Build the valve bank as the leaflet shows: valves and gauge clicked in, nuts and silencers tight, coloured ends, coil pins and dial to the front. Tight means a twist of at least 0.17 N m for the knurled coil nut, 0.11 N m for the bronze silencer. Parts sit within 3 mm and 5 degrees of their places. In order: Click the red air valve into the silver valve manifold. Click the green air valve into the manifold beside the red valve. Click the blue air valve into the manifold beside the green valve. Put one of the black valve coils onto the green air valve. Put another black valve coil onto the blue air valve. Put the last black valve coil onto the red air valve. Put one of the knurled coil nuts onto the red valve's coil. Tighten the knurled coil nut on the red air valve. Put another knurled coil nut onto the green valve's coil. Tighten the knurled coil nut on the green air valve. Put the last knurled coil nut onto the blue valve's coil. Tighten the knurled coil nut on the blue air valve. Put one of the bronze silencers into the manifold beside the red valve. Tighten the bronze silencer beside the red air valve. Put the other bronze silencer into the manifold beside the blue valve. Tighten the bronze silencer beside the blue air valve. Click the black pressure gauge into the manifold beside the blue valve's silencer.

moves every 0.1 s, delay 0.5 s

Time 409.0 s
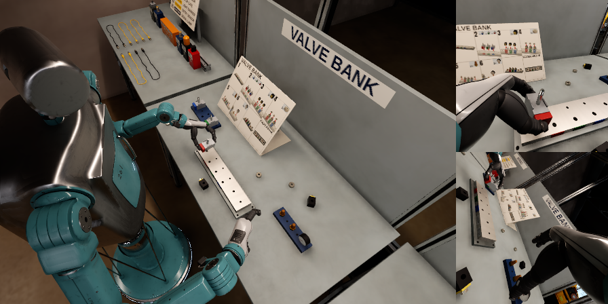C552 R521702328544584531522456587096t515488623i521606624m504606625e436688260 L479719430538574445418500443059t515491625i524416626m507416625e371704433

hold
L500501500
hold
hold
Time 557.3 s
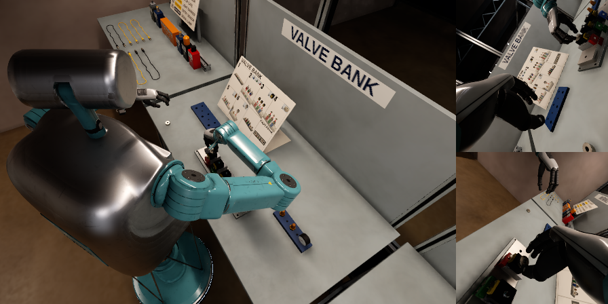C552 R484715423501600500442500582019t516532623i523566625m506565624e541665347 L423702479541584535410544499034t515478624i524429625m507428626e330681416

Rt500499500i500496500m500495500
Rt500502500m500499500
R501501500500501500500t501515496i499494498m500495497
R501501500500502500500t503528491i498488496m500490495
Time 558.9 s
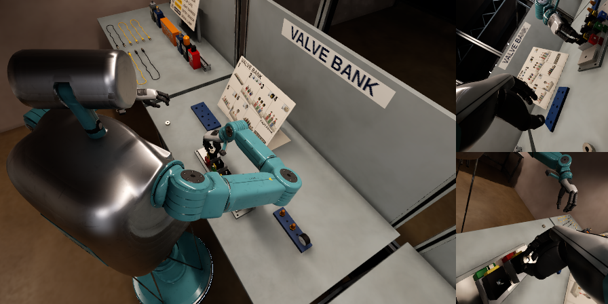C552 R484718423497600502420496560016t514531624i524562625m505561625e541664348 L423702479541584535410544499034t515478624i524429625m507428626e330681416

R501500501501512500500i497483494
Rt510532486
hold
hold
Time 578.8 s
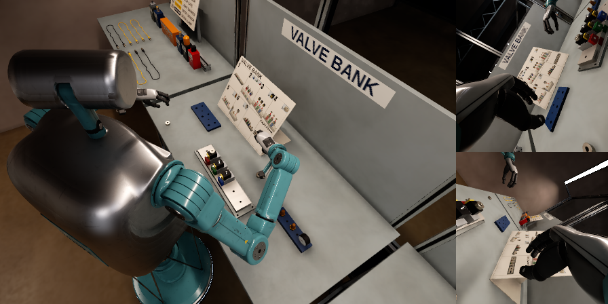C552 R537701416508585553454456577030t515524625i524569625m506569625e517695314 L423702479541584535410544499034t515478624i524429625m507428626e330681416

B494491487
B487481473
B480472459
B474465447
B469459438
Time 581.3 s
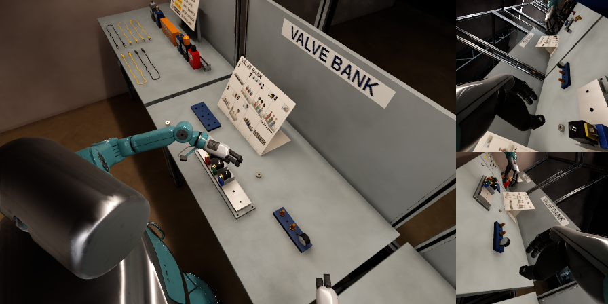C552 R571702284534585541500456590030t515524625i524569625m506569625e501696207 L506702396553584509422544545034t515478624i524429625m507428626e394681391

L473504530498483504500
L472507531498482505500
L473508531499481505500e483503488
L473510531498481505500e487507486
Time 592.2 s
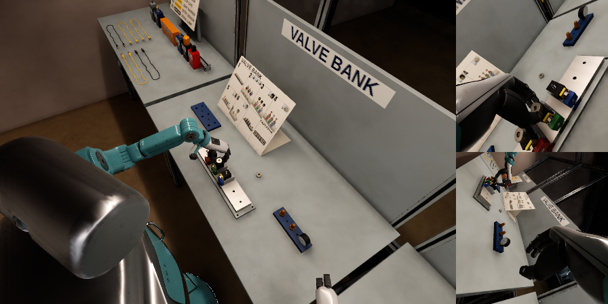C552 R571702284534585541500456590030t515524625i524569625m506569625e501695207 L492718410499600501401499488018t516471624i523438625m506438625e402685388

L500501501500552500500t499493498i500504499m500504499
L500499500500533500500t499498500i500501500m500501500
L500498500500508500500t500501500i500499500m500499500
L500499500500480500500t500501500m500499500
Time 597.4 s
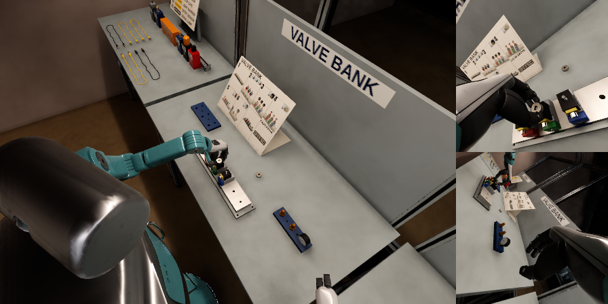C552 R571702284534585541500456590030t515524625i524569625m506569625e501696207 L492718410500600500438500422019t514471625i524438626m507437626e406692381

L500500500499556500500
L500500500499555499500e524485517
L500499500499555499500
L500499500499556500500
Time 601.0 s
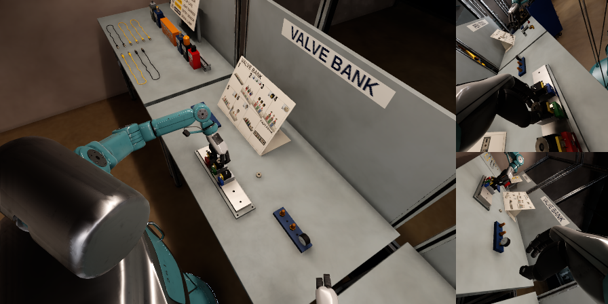C552 R571702284534585541500456590030t515524625i524569625m506569625e501696207 L492718410500600500442500582017t516470624i524437626m506437625e418672401

Lt500501500i500497500m500497500
Lt500502500i500497500m500497500
Lt500504499i500496500m500496500
hold
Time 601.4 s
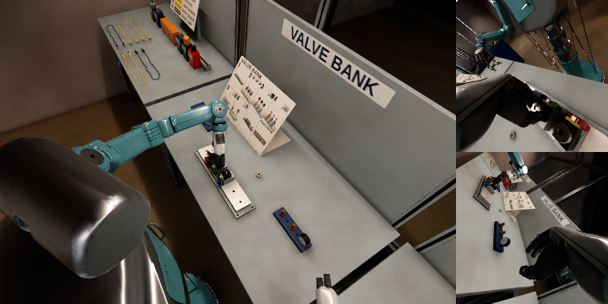C552 R571702284534585541500456590030t515524625i524569625m506569625e501696207 L492718410500600499481501598019t516471625i524437626m506437625e431668401

Lt500502500i500497500
L500500500500493500500t499501500m500499500
L500500500500473500500
L500501500501454500500
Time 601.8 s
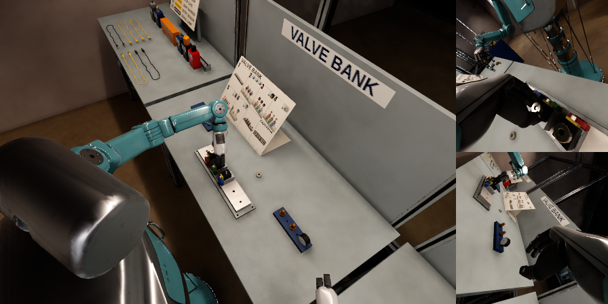C552 R571702284534585541500456590030t515524625i524569625m506569625e501696207 L492718410500600500481500598024t516473625i524434626m506434625e431668401

L499500500500446500500
L499499500500445500500
L500500500500445499500e454507492
L500500499500445499500t500497500i500506499m500504500
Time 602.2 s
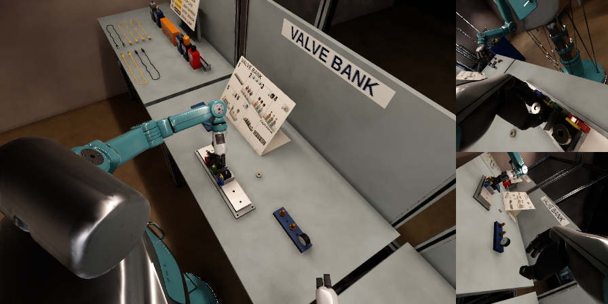C552 R571702284534585541500456590030t515524625i524569625m506569625e501696207 L492718410500600500472500596029t516475624i524431626m506431625e430669401

L500499499500445499500t500496500i500507499m500505500
L501499499500445499500t500496500m500505500e487519483
L501500499500445499500t500496500i499500500m500505500
L501500500500445500500t500497500m500505500
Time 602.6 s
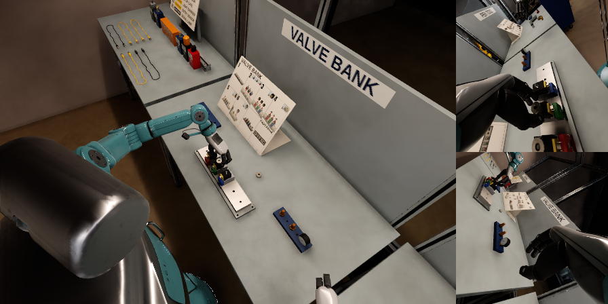C552 R571702284534585541500456590030t515524625i524569625m506569625e501696207 L492718410498600501413498549030t515476624i524430626m506431625e409673400

L500500501501445500500t500501500i499500500m500501499
L500500500501458500500t501497499i500503500m500502499
L501500499501498500500t501492498i500505499m500502498
L501501499500536501500t502489498i500505499m500504499
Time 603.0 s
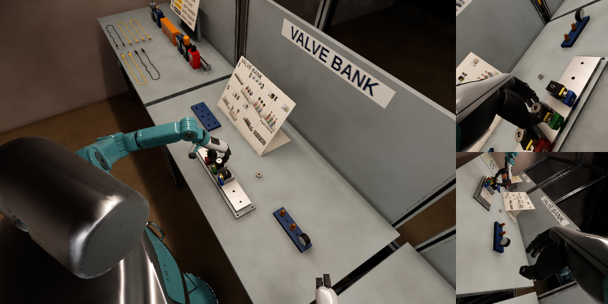C552 R571702284534585541500456590030t515524625i524569625m506569625e501696207 L492718410499600499408499461021t515472624i524436625m506436626e399681392

L499500500500553501500t501491498i500503499m500503499
L500500500499555500500t500491498i499503499m500503499
L500500500499554500500t499492498i499504499m500504498e495472523
L500500500499554499500
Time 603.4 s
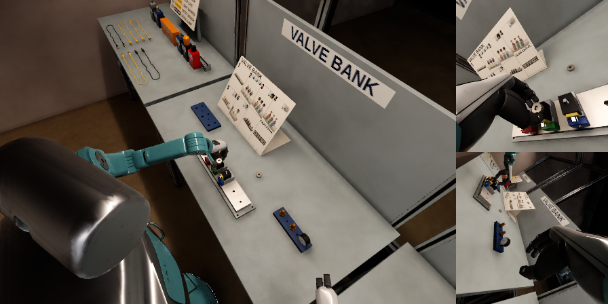C552 R571702284534585541500456590030t515524625i524569625m506569625e501696207 L492718410500600500441500420020t515472624i523436625m506437625e407690384

L500500500499554499500
L500500500499555500500
L501500500499556500500
L501500500499556500500
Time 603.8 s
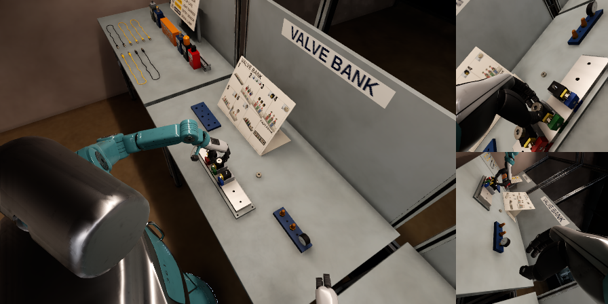C552 R571702284534585541500456590030t515524625i524569625m506569625e501696207 L492718410499600500402499481018t516470624i524437625m506437625e398679394

L500500500500555499500
L500499499500550500500t499495498i500503499m500502499
L500499499500530500500t500498500i500501500m500501500
L500500500501505501500t500501500i500499500m500499500
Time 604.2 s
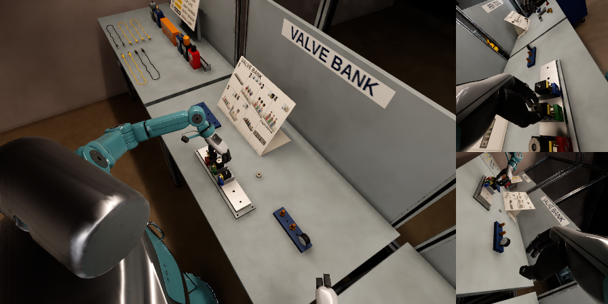C552 R571702284534585541500456590030t515524625i524569625m506569625e501696207 L492718410499600500424499565017t516470624i524437625m506437625e411672401

L500500500501477501500t500501500i500498500m500498500
L500501500501456500500t500501500i500497500m500498500
L499501500501447500500t500502500i500497500m500497500
L499500500500445500500t500503500i500496500m500496500
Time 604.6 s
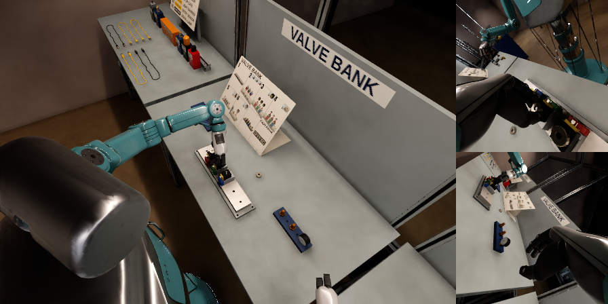C552 R571702284534585541500456590030t515524625i524569625m506569625e501696207 L492718410500600499478501598018t516471624i524437625m506437625e427669401

L500499500500445499500t500502500
L500499500500446499500t499496500i500503500m500502500
L501500499500447499500t499494500m500504500e474515485
L501500500500448499500e488526477
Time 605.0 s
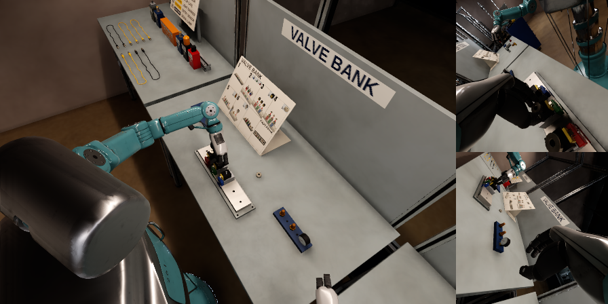C552 R571702284534585541500456590030t515524625i524569625m506569625e501696207 L492718410499600501434499575023t516473624i524434625m506435625e415672401

L500500500501447500500t499500500i500505500m500504500
L500500501501445500500t501501500i500505500m500499500
L500500501501444500500t501497499i500501500m500501500
L500500501501449500500t502492498i499500499m500502499
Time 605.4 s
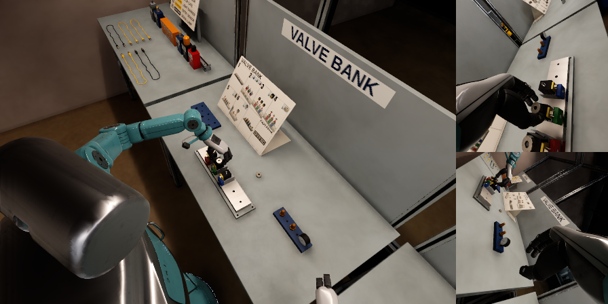C552 R571702284534585541500456590030t515524625i524569625m506569625e501696207 L492718410499600500401499515024t516473624i524433625m506434625e401672400

L500500500501485500500t501487497i499502499m500504499
L500500500501527500500i499504498
L499500501501550500500m500504498
L500500501500556500500e479468528
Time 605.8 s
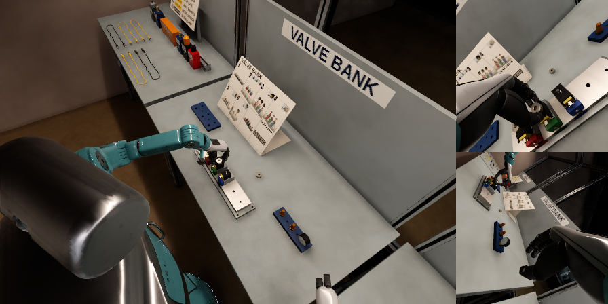C552 R571702284534585541500456590030t515524625i524569625m506569625e501696207 L492718410500600499426499433020t515472625i524438626m506435625e403687387

L501500500499556500500i499505499
L501499501499556500500
L500499501500555499500e519485515
L501499501500555499500
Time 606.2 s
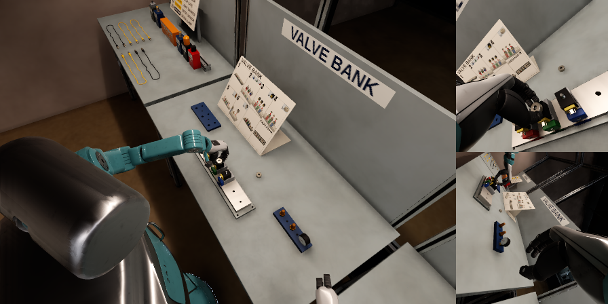C552 R571702284534585541500456590030t515524625i524569625m506569625e501696207 L492718410500600500415500447018t515469624i524437625m506436625e400684390

L501499500499556499500
L501499500499557499500
L501499499499557500500
L501499499500554500500t500492498i499504499m500503499
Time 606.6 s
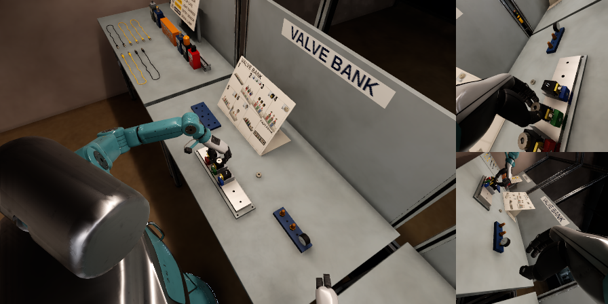C552 R571702284534585541500456590030t515524625i524569625m506569625e501696207 L492718410499600500403499525018t515469624i524436625m506436625e401674399

L501499499500535500500t500497500i500501500m500501500
L501499499500514500500t500501500i500499500m500499500
Lt500501500i500499500
Lt500501500i500498500m500498500
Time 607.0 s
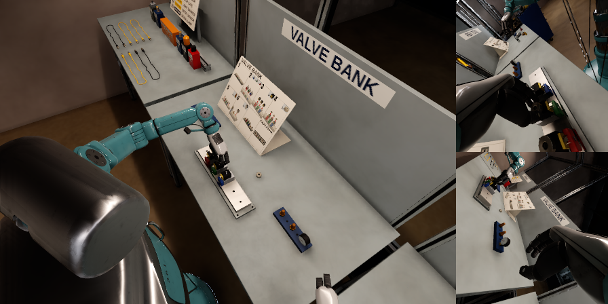C552 R571702284534585541500456590030t515524625i524569625m506569625e501696207 L492718410500600500452500588018t515469624i524437625m506436625e421671401

Lt500502500i500497500m500497500
Lt500503500i500496500m500496500
Lt499503499m500498500
hold
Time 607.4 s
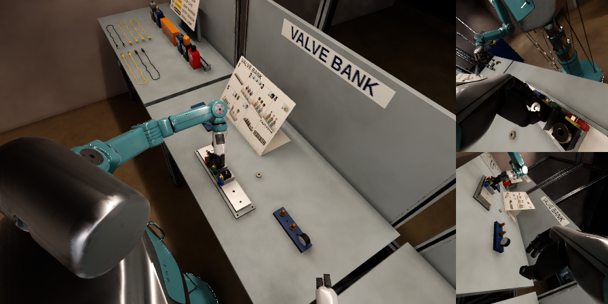C552 R571702284534585541500456590030t515524625i524569625m506569625e501696207 L492718410500600500481500598020t516471625i524436626m506435625e430668401

L500500500500490500500i500499500
L500500500500468500500t500501500m500499500e467506504
L499500500500452500500
L498500500500446500500
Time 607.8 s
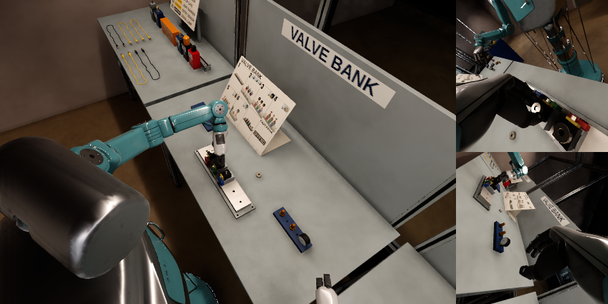C552 R571702284534585541500456590030t515524625i524569625m506569625e501696207 L492718410500600500481500598027t516474625i524432625m506431625e430668401

L499500500500445499500
L500499500500446499500
L501499499499448499500t500496500i500505500m500504500e466506491
L501499499500448499500e478517484
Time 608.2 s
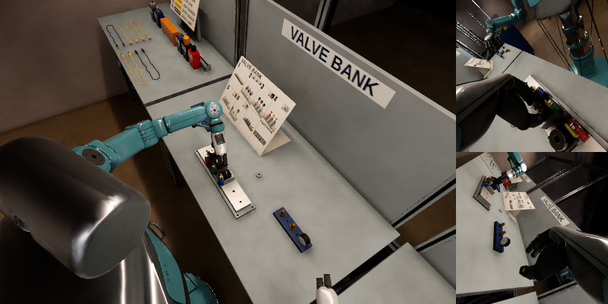C552 R571702284534585541500456590030t515524625i524569625m506569625e501696207 L492718410499600501444499583029t515475624i524431625m506431625e419670402

L500500500500447499500t500496500i500506500m500504500
L500500500500446499500t500496500i500506500m500504500e502529477
L501500500501445500500i500506500m500504500
L500500501501445500500t500501500i500500499m500504500
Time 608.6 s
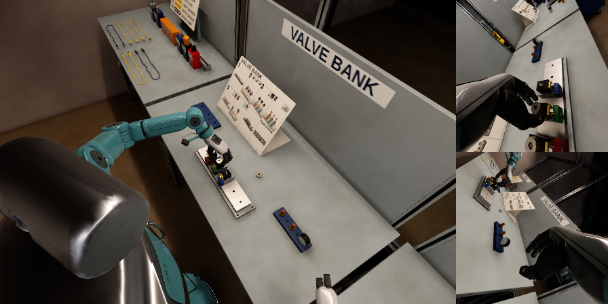C552 R571702284534585541500456590030t515524625i524569625m506569625e501696207 L492718410499600500402499519028t515475624i524432626m506431625e400672400

L500500501501458500500t501498499i499502499m500501499
L500500500500498501500t501493498i499503499m500501499
L500501499500536501500t502488497i499506499m500502499
L499500500500553500500t501490498i499505499
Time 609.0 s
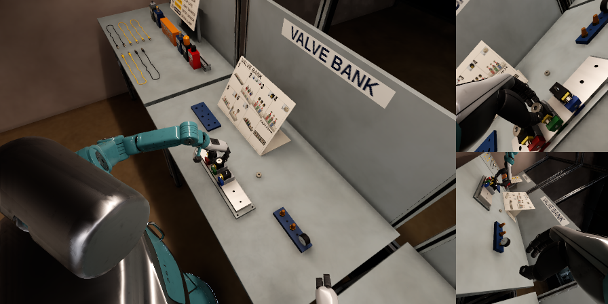C552 R571702284534585541500456590030t515524625i524569625m506569625e501696207 L492718410500600499412499452020t515471624i524437626m506435625e398680393

L499500500500556500500t500490498m500503499
L500500501500555500500i499506498
L500500501499553500500
L500500501499554500500e522490511
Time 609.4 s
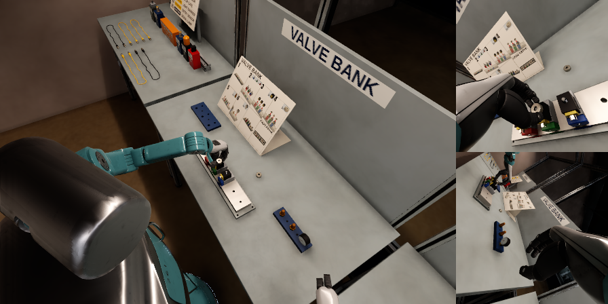C552 R571702284534585541500456590030t515524625i524569625m506569625e501696207 L492718410499600500423499436018t516471624i524438626m507437625e402685389

L500500501499555499500
L500500500499556499500
L501500500499557500500
L501500500499557500500
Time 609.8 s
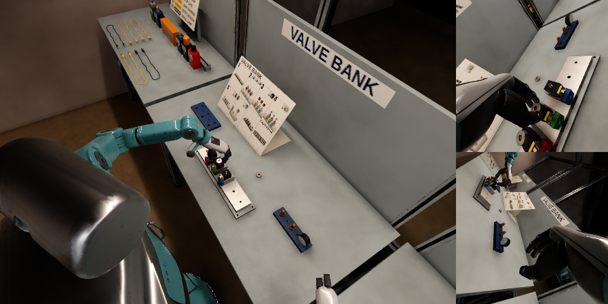C552 R571702284534585541500456590030t515524625i524569625m506569625e501696207 L492718410499600500400499510017t516470624i524438626m507437625e399673399

L501499500499551500500t499494498i499504499m500502499
L501499500500531500500t500498500i500501500m500501500
L501499500500506500500t500501500i500499500m500499500
L500500499500478500500t500501500i500499500m500498500e476503504
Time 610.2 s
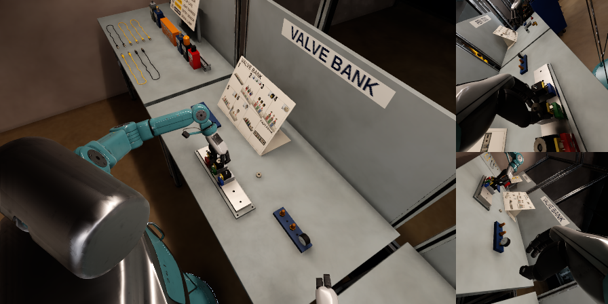C552 R571702284534585541500456590030t515524625i524569625m506569625e501696207 L492718410500600500430499572017t516470624i524438626m507437625e410672401

L500500500500457500500t500502500i500498500m500498500
L499500500500447500500t500502500i500497500m500497500
L500499500500445500500t500504500i500496500m500496500
L500499500500446499500t500503500m500497500
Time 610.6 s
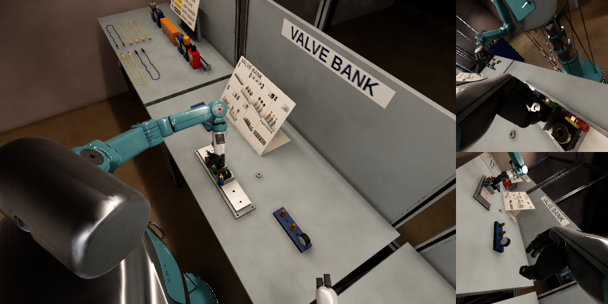C552 R571702284534585541500456590030t515524625i524569625m506569625e501696207 L492718410500600500478500598019t517471624i524437626m507436625e429668401

L500500499500447499500t499496500i499505499m500503500e462504492
L500500499500448499500t499494500e474517483
L501500499500448499500i500507500
L500500500500446500500i500499500m500505500e498528478
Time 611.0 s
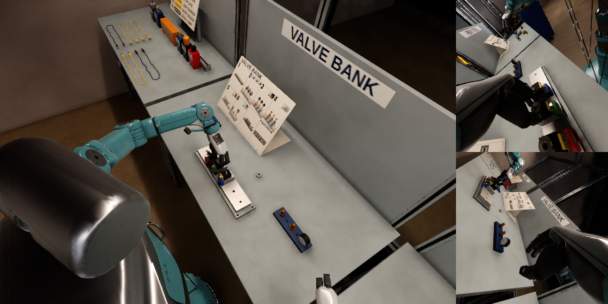C552 R571702284534585541500456590030t515524625i524569625m506569625e501696207 L492718410498600500420499560025t516473624i524434626m507433625e409670402

L500500501501445500500i500501500m500501500
L500500501501444500500t501493498i499502499m500502499
L500500500501449500500t502489497i499506498m499503498
L500500500501485500500m499504498
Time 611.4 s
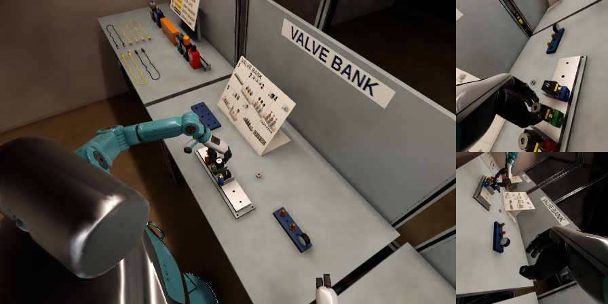C552 R571702284534585541500456590030t515524625i524569625m506569625e501696207 L492718410499600500401499487020t515471625i524437626m507435625e398675396

L501500500500527501500t502489497i499507498m500505498
L500500501500550501500
L500500500499555500500
L500500500499555500500m500503499
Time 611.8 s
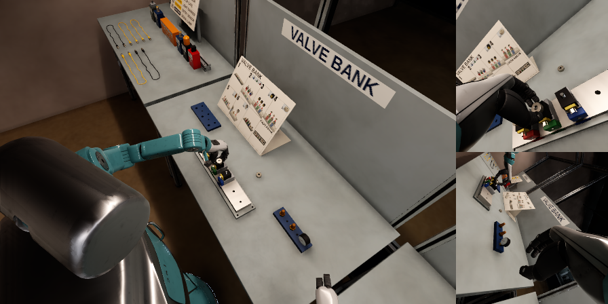C552 R571702284534585541500456590030t515524625i524569625m506569625e501696207 L492718410500600499433500426019t514470625i524436626m507436625e402686388

L500500500499554499500
L500499500499553499500e518488512
L500499500499552500500
L501500500499554500500
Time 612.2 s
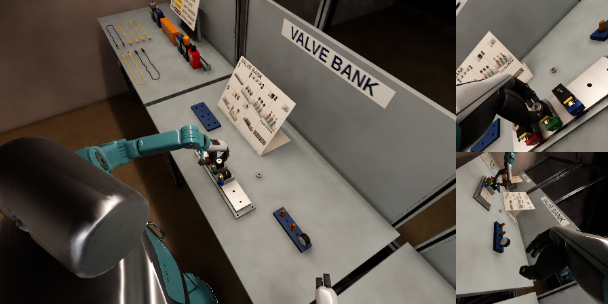C552 R571702284534585541500456590030t515524625i524569625m506569625e501696207 L492718410499600500410499456017t516469624i524437625m507437624e400683391

L501500500500555499500
L500499499500555499500
L500499499500555500500t500491497
L501499499500539501500t500496499i499503499m500501499
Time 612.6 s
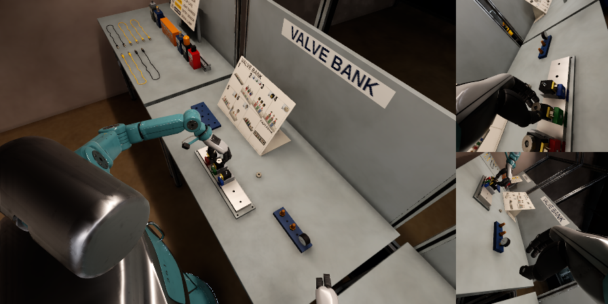C552 R571702284534585541500456590030t515524625i524569625m506569625e501696207 L492718410499600500409499541017t516469624i524437625m506437625e404672400

Lt501500500i500499500m500499500
L499499500501503500500t500501500i500498500
L499500500i500498500m500498500
Lt500501500i500497500m500497500
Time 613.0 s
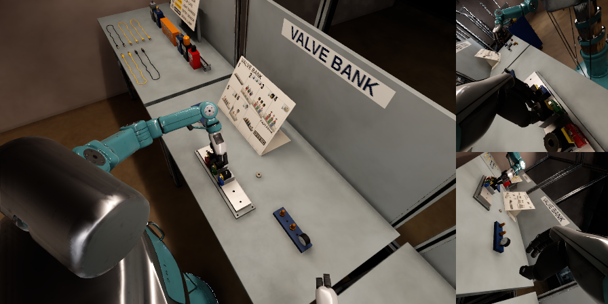C552 R571702284534585541500457590030t515524625i524569625m506569625e501696207 L492718410501600500467501594017t516470624i524437625m506437625e426669402

Lt500503500i500496500m500496500
Lt500504500i500496500
hold
Lt499502500i500498500
